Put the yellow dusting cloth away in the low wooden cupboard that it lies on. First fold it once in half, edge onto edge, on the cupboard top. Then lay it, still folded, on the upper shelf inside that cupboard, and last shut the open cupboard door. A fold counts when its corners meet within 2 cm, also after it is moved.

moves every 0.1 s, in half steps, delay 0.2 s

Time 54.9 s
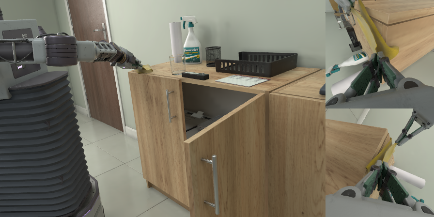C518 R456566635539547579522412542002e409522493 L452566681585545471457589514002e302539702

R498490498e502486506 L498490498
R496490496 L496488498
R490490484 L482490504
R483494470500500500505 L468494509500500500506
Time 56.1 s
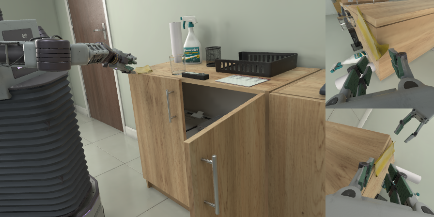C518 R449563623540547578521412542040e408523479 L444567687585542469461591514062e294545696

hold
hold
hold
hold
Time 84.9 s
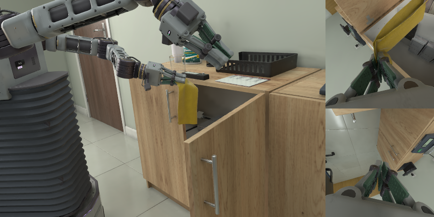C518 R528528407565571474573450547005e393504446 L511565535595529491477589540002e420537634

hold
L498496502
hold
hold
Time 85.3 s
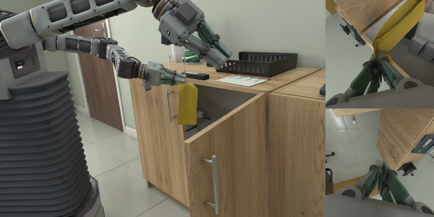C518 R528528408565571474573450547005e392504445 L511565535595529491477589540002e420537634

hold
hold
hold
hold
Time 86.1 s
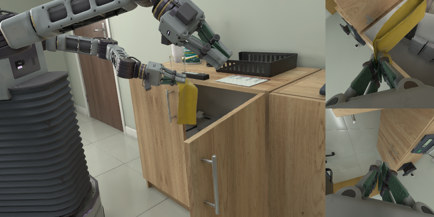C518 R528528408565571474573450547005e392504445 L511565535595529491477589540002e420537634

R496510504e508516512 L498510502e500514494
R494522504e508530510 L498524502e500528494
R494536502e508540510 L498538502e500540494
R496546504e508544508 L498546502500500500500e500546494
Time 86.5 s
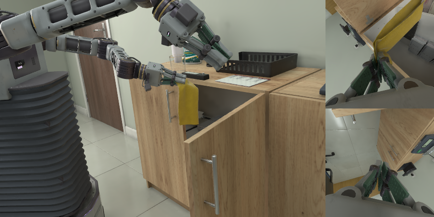C518 R528529408566571474573450547005e392505445 L511566535595529491477589540002e419537634

R496542504e508544510 L498542502e500544494
R496534504e508542512 L498536502e500542494
R496528504e510536512 L498530502e500538494
R496528504e510534512 L498528502e502534496
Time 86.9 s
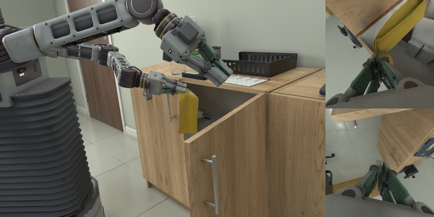C518 R528540408565571474573450547005e392516444 L511577535595529491477589540002e419548634

R496532504e510536512 L498530502e502536494
R496534502e510540512 L498534502e502540496
R496534504e508542512 L500536502e500542494
R496532504e508540512 L500534502e500540494
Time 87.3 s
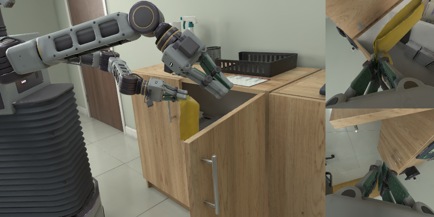C518 R528548408565571474573450547005e392523444 L511585535595529491477589540002e419556634

R496530504e508538512 L498532502e500538494
R496528502e508536512 L498530502e500536496
R496528504e508534512 L498528502e500534496
R496528504e508532512 L498526502e502534496
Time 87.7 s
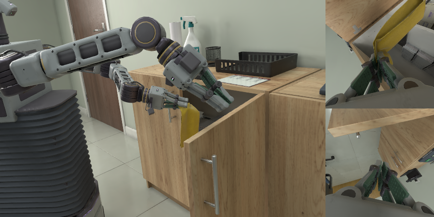C518 R528556408566571474573450547005e392531444 L511593535595529491477589540002e419564634

R496532504e508538512 L498532502e502538496
R496534502e508544512 L498538502e500542494
R496528502e508538512 L500530502e500538494
R496524504e508532512 L498522502e502532496
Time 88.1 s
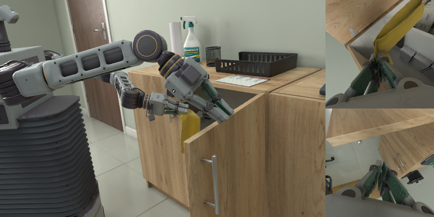C518 R527563408565571474573450547005e392539444 L511600536595529491477589540002e419572634

R496516504e510528514 L498518502e504528498
R496506502e510518514 Le502518496
hold
L498494502
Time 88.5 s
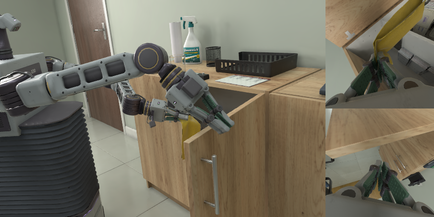C518 R527569408565571474573450547005e392544445 L511606535595529491477589540002e420576634

hold
hold
hold
hold
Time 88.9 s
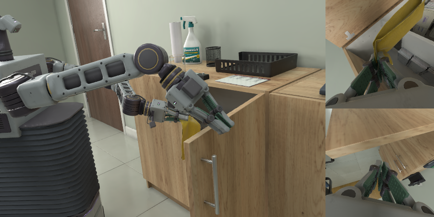C518 R527569408565571474573450547005e392544445 L511606536595529491477589540002e420577634

hold
hold
hold
hold
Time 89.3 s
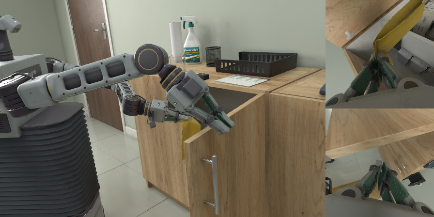C518 R528569408565571474573450547005e392544445 L511606536595529491477589540002e420577634

R487480526504488502500 L538498519500496500500e494522492
R481466548510474504500 L577500538500494500500
R479460558514468504500 L597504546500494500500
R479464560514466506500 L601500542500496500500
R479470560512466506500 L599502538500496502500e505490456
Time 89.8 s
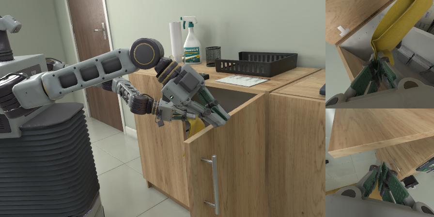C518 R525564415566574488567449554005e390543442 L525606541595529495475588539002e419580631

R481478562512468506500 L593504534e505484450
R481488558512470506500 L579504526500500502500
R481496556512472506500 L570506518500500504500
R483498550512474504500 L554506511
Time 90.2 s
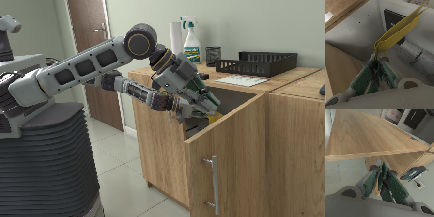C518 R522560426564577507557447563005e389542441 L543608548595530497473588539002e420578625

R485498544510478504500 L538508505498500502500
R487498538508480504500 L530508501500500502500
R487498540508480504500 L524508501500500502500
R483500546510476504500 L508512506500496502500
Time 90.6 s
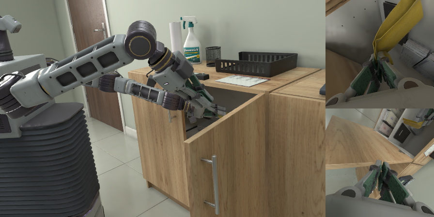C518 R519560436558578525546444569005e390543443 L555611549594533497471587539002e419576609

R481500558510472506500 L492520518500492502500
R481500562512468506500 L473528527500486500500
R481500560512470506500 L463534537500482498500
R485500538508482504500 L457542535498480498500e497526526
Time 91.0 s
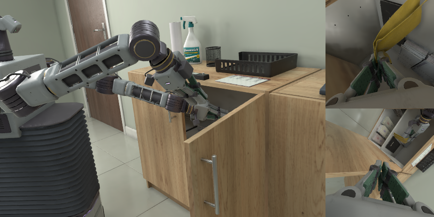C518 R516561445549578539536440572005e392543445 L556615551594534501468587538002e418576605

R490498516 L457548535498478498500e494524512
L457552535498478498500
L459556537498480500500
L459558537498480500500
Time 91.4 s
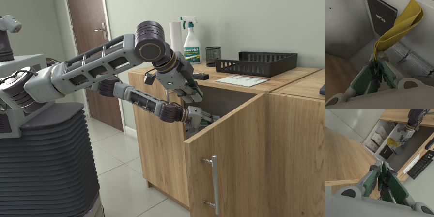C518 R514561451543576548530438572005e395542450 L547626560593533516464588531002e418583614

L459560537498478498500
L459562535496478496500e476548481
L461560533496480496500e470554479
L467550529494482498500e472546477
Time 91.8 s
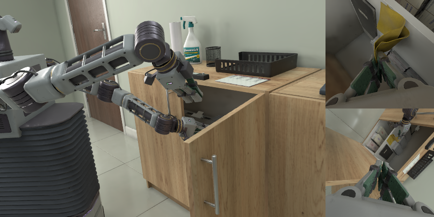C518 R514561451543577548530438572005e395542450 L538640567590532529461589523002e414592615

L471538523492482496500e475536475
L476530521492484496500e475536473
L480526518492486496500e469538473
R496496504 L482518516492490496500e473538471
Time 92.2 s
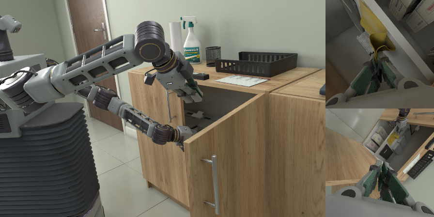C518 R514561451543577548530438572005e395542450 L533649572587532538460591515002e410599613

L484514512494490494500e469530469
L486512514494490494500e471526465
L486514512492492496500e471528461
L488510510494494496500e475518467
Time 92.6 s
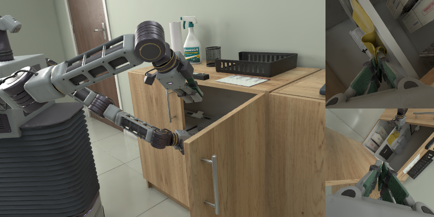C518 R514561451543577548530438572005e396542451 L530653575584531543462592507002e404607609

L492504508e490506478
L496502506500498500500
hold
hold
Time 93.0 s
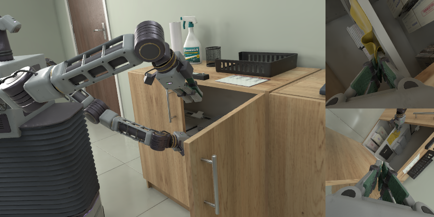C518 R514561451543577548530438572005e396542451 L528655576584530545465594502002e398612604

L504484496506506504500
L512466490512512508500
L518448484514514506500
L520444482512514504500
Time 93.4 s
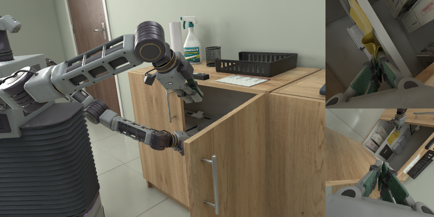C518 R515561451543577548530438572005e396542451 L529654575584531544463593506002e398612604

L524442481508516504500
L526438479508518504500
L528436479506518502500
L529438477506520502500
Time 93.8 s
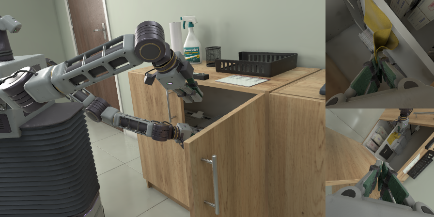C518 R514561451543577548530438572005e396542451 L534643571587531537460590518002e400611606

L531440477504520502500
L533442475502520500500
L533444473502520500500
L533448473502520500500
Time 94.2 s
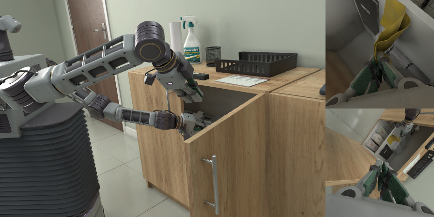C518 R515561451543577548530438572005e396542451 L541630566591531526462589527002e403607607

L533460473498518500500
L531478475496516500500
L527494475494514498500
L525504477494512498500
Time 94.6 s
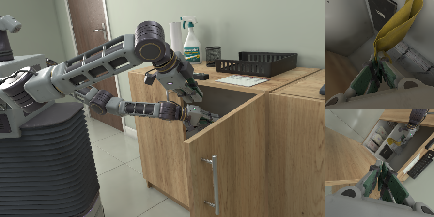C518 R515561451543577548530438572005e396542451 L549621560594531513466588532002e408601606

L520510478494510500500
L516510482494508500500
L506506490
hold
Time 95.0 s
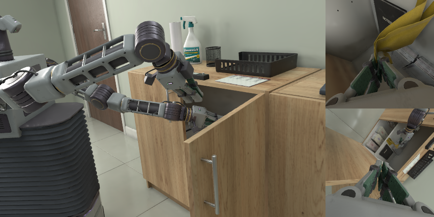C518 R515561451543577548530438572005e396542451 L555623554595531505469590531002e411593600

hold
hold
hold
hold
L500494496484502498500
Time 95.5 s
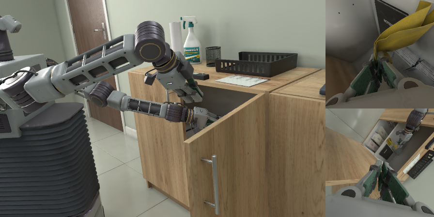C518 R515561451543577548530438572005e396542450 L556624553595531503470590530002e412588597

L504496488468502497500
L500498490468502499500
L494498498478500502500
L486500514494496502500
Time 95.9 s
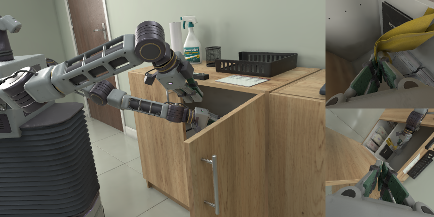C518 R515561451543577548530438572005e396542451 L557624551595530497471594515002e412584594

L476496521510494500500
L469500527518490500500
L467502533522488500500
L463506535522484500500
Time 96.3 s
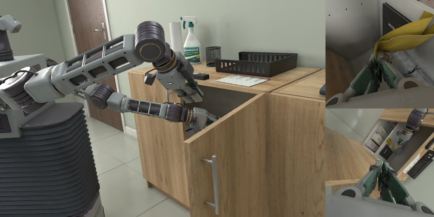C518 R515561451543577548530438572005e396542451 L554625553595531501469594516002e411591599

L459514537516482502500e488530518
L459518537508480500500
L459522537504480500500
L459524535502478500500
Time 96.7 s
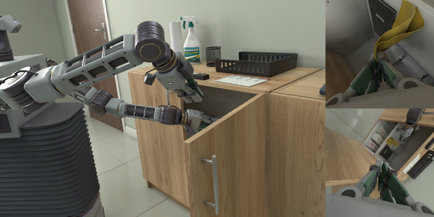C518 R514561451543577548530438572005e396542451 L547627560594532516465591524002e407601604

L459526531500476498500
L461526529498476498500
L465528527498480498500
L469528525498482498500
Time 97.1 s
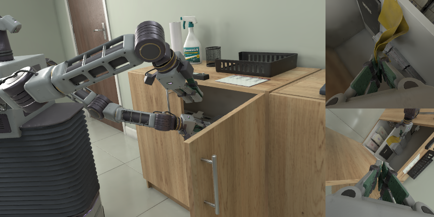C518 R514561451543577548530438572005e396542451 L538635568589531532462591518002e402609606

L471530523496484498500
L474528521494486498500
L475528523496486498500
L478526522496488498500
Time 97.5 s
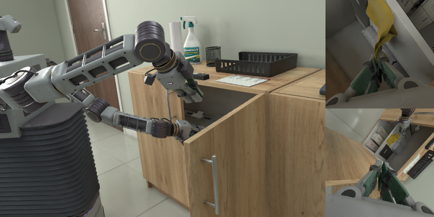C518 R515561451543577548530438572005e396542451 L532640572586531541462592512002e400611606

L486514514
L496502506498498500500
hold
hold
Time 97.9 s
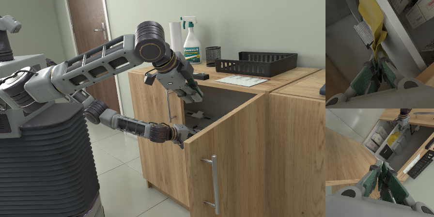C518 R514561451543577548530438572005e396542451 L529645576584531546462592507002e398613606

hold
L496494502498498502500
L496484502488492504500
L494474502478486508500
L494468502476482511500
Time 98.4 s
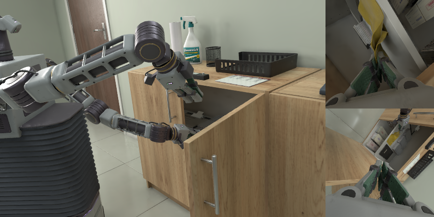C518 R515561451543577548530438572005e396542451 L529645575583532546461592506002e398613606

L494468502478482512500
L496466502478484512500
L496472504480486512500
L498480504488492506500
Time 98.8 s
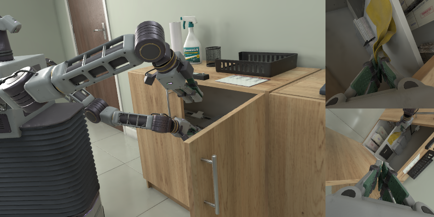C518 R514561451543577548530438572005e396542451 L528640575575545549456589487002e400610603

L498492504496498502500
hold
hold
hold
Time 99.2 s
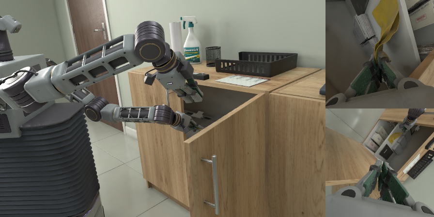C518 R514561451543577548530438572005e396542451 L528636576569553548452584476002e401608601

L496498504514504506500
L492500506528506513500
L490502506532508515500
L492502506532510517500
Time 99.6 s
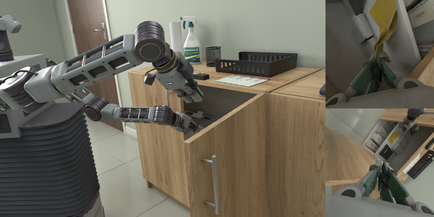C518 R514561451543577548530438572005e396542451 L527637576569552551449584483002e401608601

L492500504532510519500
L494500504530512519500
L496500502528512521500
L496500504528512523500
